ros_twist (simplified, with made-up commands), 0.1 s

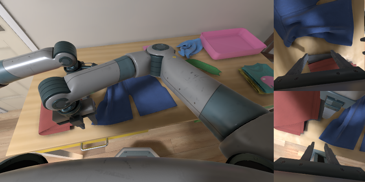R 292 214 826, 0 0 -100, 33 -94 0, 44. L 467 258 807, 0 1 -100, -99 -15 0, 100. Base. Head 0 57. Camera 125 3 1355, 54 0 -84, 0 -100 0

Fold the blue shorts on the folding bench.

right_twist: {linear: {x: 0.000, y: 0.000, z: 0.000}, angular: {x: 0.00, y: 0.00, z: 0.00}}
right_gripper: {position: 0.044}
left_twist: {linear: {x: 0.000, y: -0.008, z: -0.028}, angular: {x: -0.04, y: 0.00, z: -0.12}}
left_gripper: {position: 0.100}
cmd_vel: {linear: {x: 0.000, y: 0.000}, angular: {z: 0.00}}
head: {pan: 0.00, tilt: 0.00}
